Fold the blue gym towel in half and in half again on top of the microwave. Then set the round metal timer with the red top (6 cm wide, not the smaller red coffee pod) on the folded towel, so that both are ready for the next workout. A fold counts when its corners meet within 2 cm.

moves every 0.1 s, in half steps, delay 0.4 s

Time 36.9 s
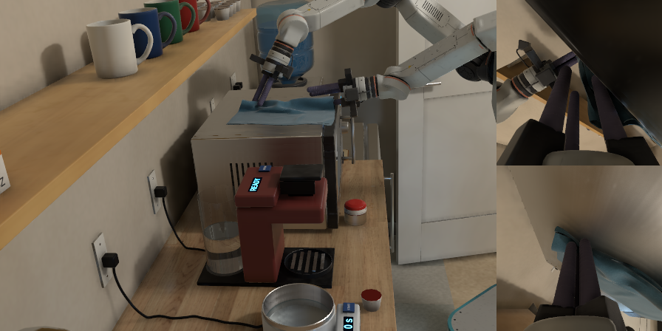C522 R494620666451584477552550570008e611551728 L533615659402511518500586449040e671561602

R504494504 L565494487
R501494510500500500526 L567490485
R499492512 L570472469502500500500
R499492514500500500510 L567456453506498498505
R501490514 L544460451515492491500
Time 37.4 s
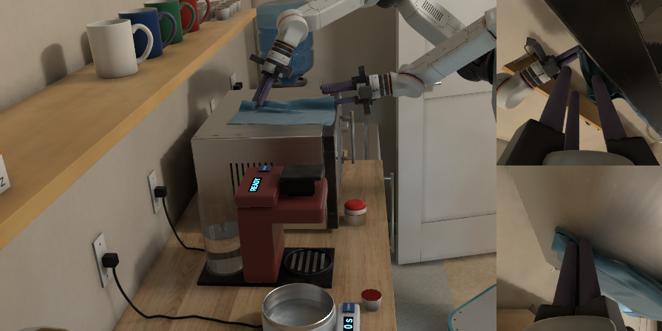C522 R494620666451584477552550570009e612551729 L546614657402511518500586449040e678554598

R503492518 L519474460523486486509
R504494528 L504484470527486484500
R505498536 L498488474527484482504
R509494537 L498490474527484482500
R517486537 L502490476529484482504
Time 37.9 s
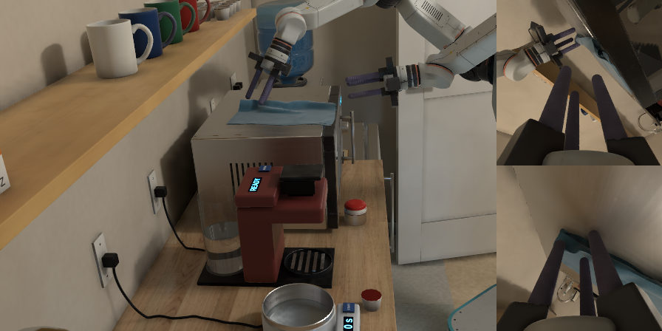C522 R494619670451584476552550570045e612551731 L560607647402514515506590456048e692545589

R533458540500496502500 L504488472529484482500
R547434539502492504506 L502488472527484482504
R540444527503482508500 L502490474527486482500
R527470510501470510511 L502490476527486484504
R514488501501466510500e499522542 L498492474527484482500
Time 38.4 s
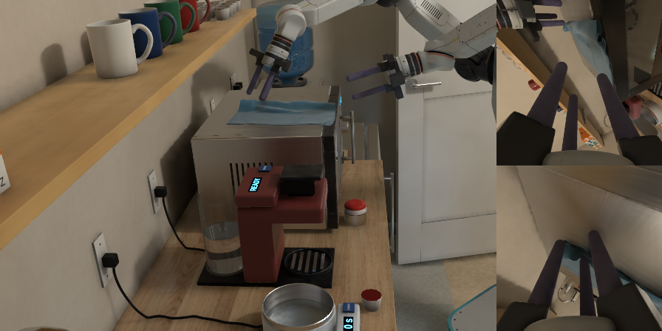C522 R495617680451584476551550570045e616549741 L559604640404528506527595484057e696542589

R510492499503466512505 L496494474527484482504
R514490497503466514500 L500492474527484482500e500500494
R518486497501466514505 L506490473527484482504
R520486496501464512500 L506488475529484482500
R518488499501464512505 L504490478529484482503
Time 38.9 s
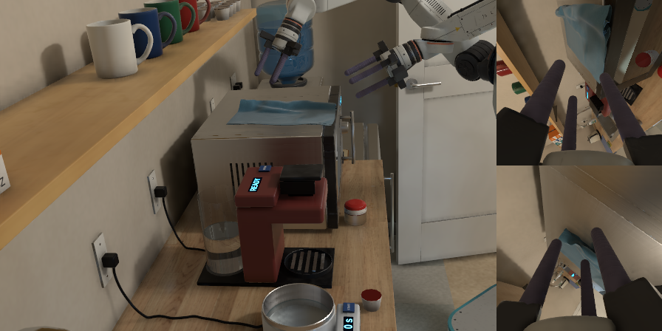C522 R503607684450580465529553580060e622551755 L559602632410543501542590514068e699539591

R516490499501466512500 L500492476527486482500
R516490499501466512505 L500494476527486482504
R516488499501466514500 L502492476529484482500
R518488499501466514505 L504490478527484484504
R520490498501466512500 L504488478527484484500
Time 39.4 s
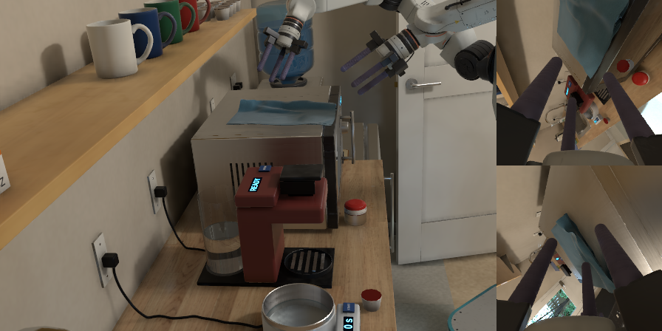C522 R507604684455574450494553585071e621561766 L559600626418557502552574543076e698542583

R520490500501466512504 L502488480527486482504
R518490501501466512500 L502490478527486482500
R518490499503466512505 L502490480525486484500
R518490499503466514500e482524497 L503492488515490491500
R520488498501464514505e476534498 L504496496506496498500
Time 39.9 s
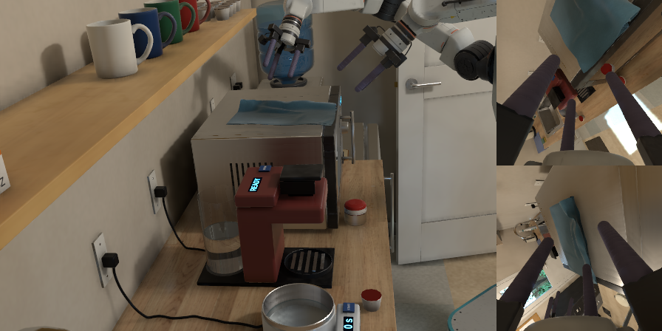C522 R510602684465570438460549578084e618570772 L558598620428569507554550568087e695549576

R520490502501464512500e473536494
R518490503501468512500e477524490 L504498500
R512494501500482506500
R508494497500494502500
hold
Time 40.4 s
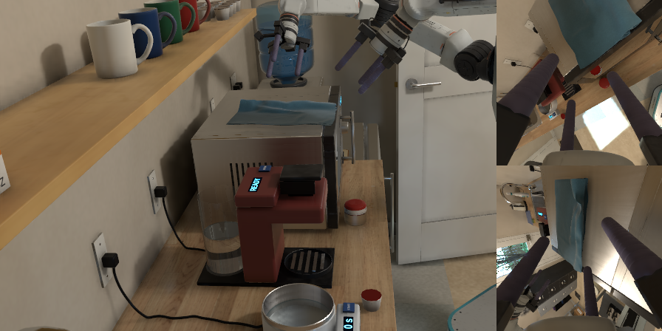C522 R514600684478568430431540560095e614578773 L558596616434574512552533579088e693551574

hold
R504498500
hold
R500502494496500500492 L483504507500502506483
R495508482488498503500 L445516518503504514500
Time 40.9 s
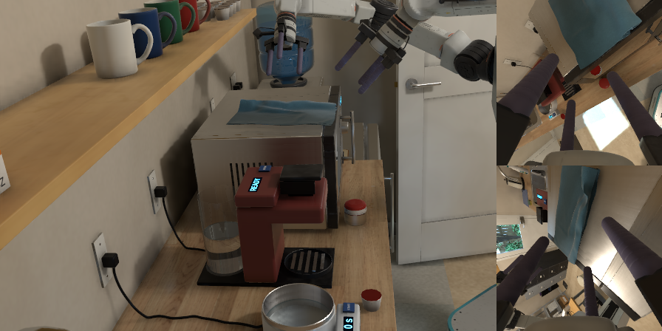C522 R516599684484567428423537551095e613580773 L558596616434574512552533579088e693551574

R488514477484496503484 L418524526505506520467
R480518475482498503500 L410526529506506522500e438550523
R476516474482498503493 L412524531506506524476
R474514476484498503500 L416522530504508524500
R470512476486498503494 L418522528504508522495
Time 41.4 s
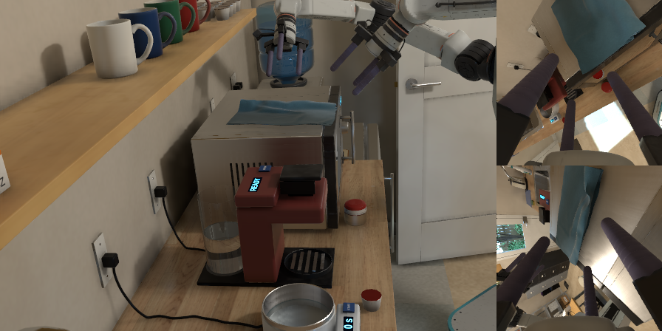C522 R515600682484563424421539548081e611582772 L550599619430570514551536578076e685557576

R464510479488500503500 L420524526505506518500
R465510483490500503494 L426524524505506514496
R471508486492500503500 L439520521503506512500
R475504490 L451516518503506512500
R481500491496502502500 L459512515503504510500
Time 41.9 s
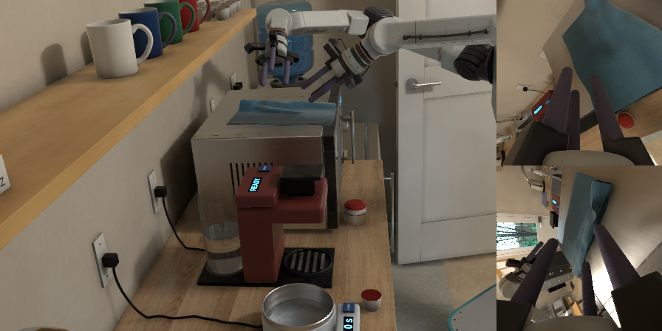C522 R506606675485551415420544540065e605586767 L524606627420555522550542576034e669574584

R491500493 L479506508500502506500
L498500502
hold
hold
hold
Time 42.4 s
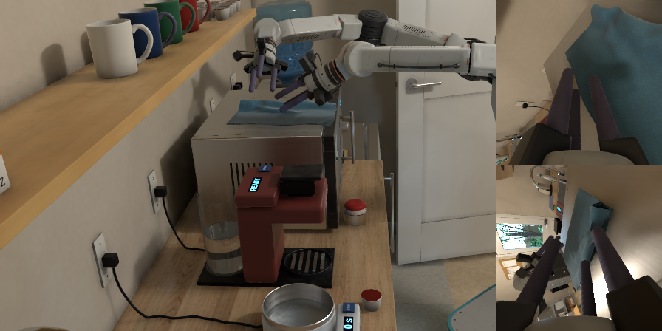C522 R497608672484546413419545538059e601587761 L508612632417548528550543575030e659590596

hold
L506500500
hold
hold
hold
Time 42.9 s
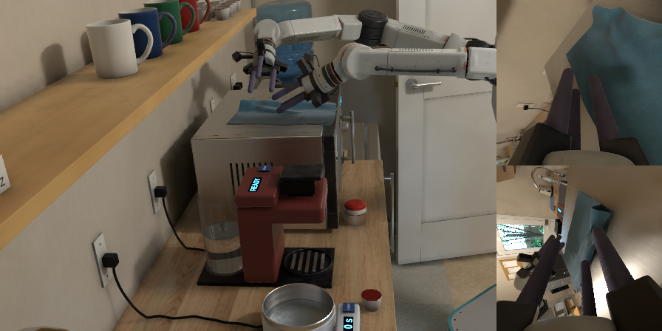C522 R497608671484546413419544538059e601587761 L508612632416547528550544575030e659590596

R496506498502500500465 L500502506500500502500
R484516499502502500500 L493508511502500504500
R480522498504502500500 L487512515502500506500
R480524498504504500500 L487508513
R482520497504504500500 L491506517500500506500
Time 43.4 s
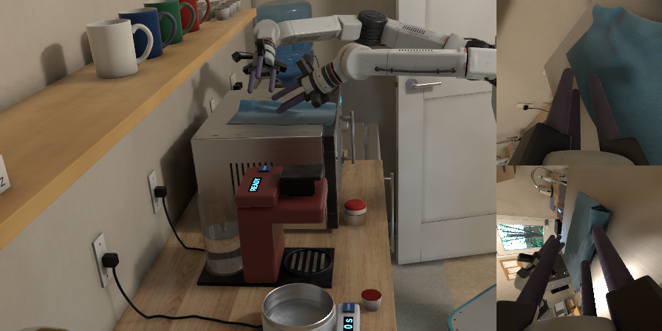C522 R496609672484546413419544539059e600587760 L507612632416547528550544575030e658591597

R486516497504504500497 L495508512e489544541
R491510485 L500514504500498504500e490540529
R494506474e481516467 L504524498
R496506472502500500500e481518467 L508520497
R498502474e486512473 L510512499
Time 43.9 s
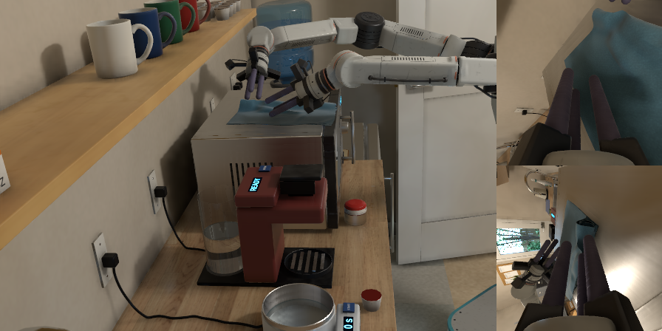C522 R490616671482549415421544542021e597587754 L502615637414543529548546575030e655598605

R502504476e488512477 L510506499
R503506482e488512479
R501508488e491512483
R500506494
R502502506 L510504501
